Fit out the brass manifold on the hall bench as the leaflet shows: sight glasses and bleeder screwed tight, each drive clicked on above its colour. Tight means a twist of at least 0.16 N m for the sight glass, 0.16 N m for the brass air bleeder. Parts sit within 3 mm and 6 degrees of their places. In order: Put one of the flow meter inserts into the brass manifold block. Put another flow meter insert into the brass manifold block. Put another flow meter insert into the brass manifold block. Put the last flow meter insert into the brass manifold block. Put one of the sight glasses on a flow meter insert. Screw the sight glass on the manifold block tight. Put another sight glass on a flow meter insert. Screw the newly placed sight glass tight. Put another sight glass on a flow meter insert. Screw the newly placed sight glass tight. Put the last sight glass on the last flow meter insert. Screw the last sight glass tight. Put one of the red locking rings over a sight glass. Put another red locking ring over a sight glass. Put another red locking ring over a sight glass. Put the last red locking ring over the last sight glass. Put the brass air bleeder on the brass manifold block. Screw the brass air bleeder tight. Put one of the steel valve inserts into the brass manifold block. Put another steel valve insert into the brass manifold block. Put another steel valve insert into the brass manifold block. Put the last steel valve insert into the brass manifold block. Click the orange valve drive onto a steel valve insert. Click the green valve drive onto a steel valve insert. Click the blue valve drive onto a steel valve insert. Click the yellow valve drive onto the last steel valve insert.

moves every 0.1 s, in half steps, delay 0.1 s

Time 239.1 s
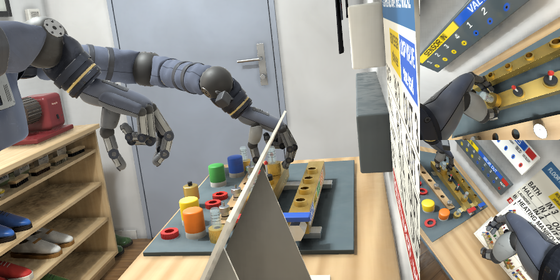C512 R467550447500600501600500509040t515519624i524574625m507574625r490540566l478539559e395501378 L525583535500600499400500499038t515480624i524426625m506427625r490460565l479461559e454526604

L502500499503398500500e528510411
L500500500501398502500
L498500501501402502500t500496500i500504500m500505500
L497502500501420502500t500489500i500511500m500511500
L497502500501444502500t500495500i500505500m500504500
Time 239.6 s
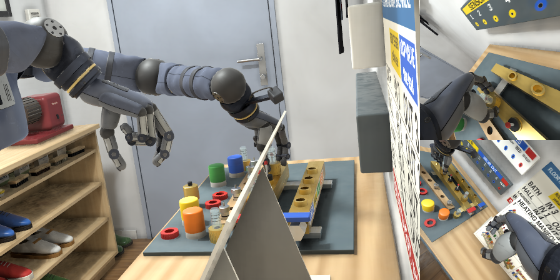C512 R467550447500600501600500509040t515519624i524574625m507574625r490540566l478539559e395501378 L526583535501600499441500419033t515478624i524429625m506430625r490460566l479461560e460530581

Lt501496499i500499500l500500499
L497502502501502502500t502492498i500499500m500502498r500500497l500500497
L498502501501526502500t502488497i499503499m500505498l501500497e501494524
L500502503501546502500m500505498r500500497
L500500503500570500500t500488497i499505499m500507498r500500497l501499498
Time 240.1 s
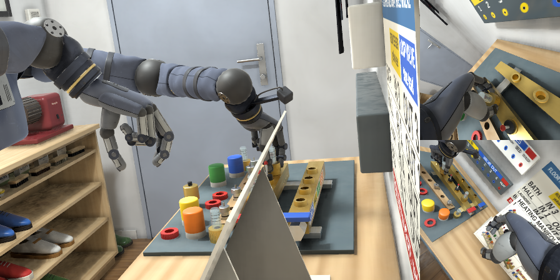C512 R467550447500600501600500509040t515519624i524574625m507574625r490540566l478539559e395501378 L525583535500600500445500417025t516473624i523433625m506433625r490460563l479461557e461530576

L501500504500590500500i500504499m500507498l501499498e485490589
L501500504500598500500t498488497r500500497l500500498
L501500504498598501500r500500497l500500498
L501500504498598501500l500500498e477482575
L501500504499596498500t497487497r500499498l500499498
